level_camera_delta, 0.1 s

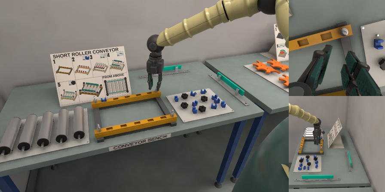R 48 541 899, -1 100 0, 96 1 -26, 30. Base. Camera 659, -1 56 83, 100 2 0

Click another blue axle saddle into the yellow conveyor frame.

R565504506500475499500 B500500500
